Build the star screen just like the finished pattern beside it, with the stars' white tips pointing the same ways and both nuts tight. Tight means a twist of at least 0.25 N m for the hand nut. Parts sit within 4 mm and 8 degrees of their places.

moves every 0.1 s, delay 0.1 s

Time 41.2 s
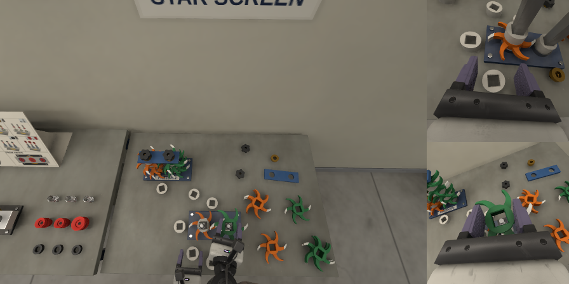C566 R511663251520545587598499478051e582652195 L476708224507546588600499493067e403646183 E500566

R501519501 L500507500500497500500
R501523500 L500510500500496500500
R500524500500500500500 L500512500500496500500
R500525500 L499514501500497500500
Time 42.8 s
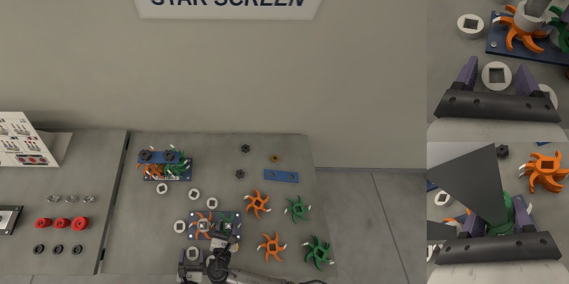C566 R511707251520545587598499478051e577654197 L476719224502546589600499499067e410649184 E500566

hold
R500500500500500500500
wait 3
R500500500500500500516 L500500500500499500477
hold
L500500500500500500500
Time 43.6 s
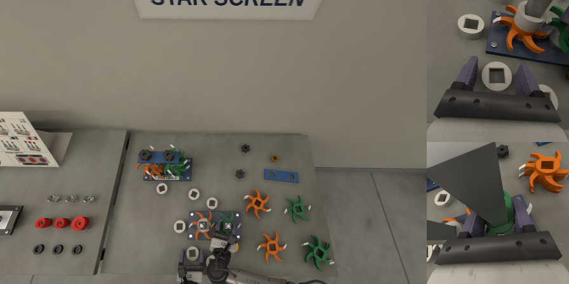C566 R511707251520545587598499478051e576654197 L476719224501546589600499500067e411649183 E500566

hold
hold
hold
R500499499
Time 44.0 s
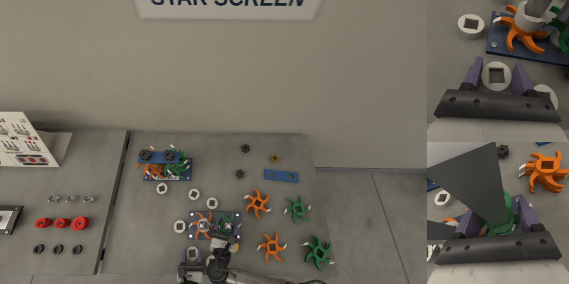C566 R511707251520545587598499478067e576654197 L476719224501546589600499500051e411649183 E500566

R498496492 L500500500500500500492
R497493482 L500499500
R501488472499498500500 L501489500
R508485468500494500500 L503477501
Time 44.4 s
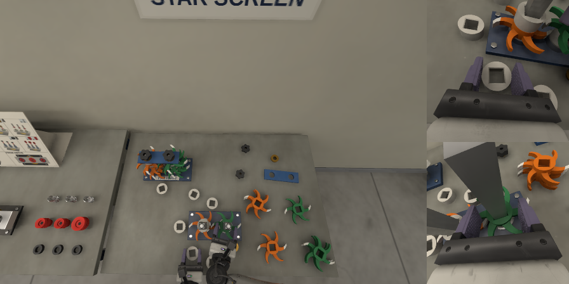C566 R510705246520545587598499478067e577653195 L476718224501546589600499500051e410649183 E500566

R522490476500490500500 L510466506500501500500
R535497489500486500500 L517459512500502500500
R540500501501484500500 L522457517501503500500
R537501509500484500500 L525457519501503500500
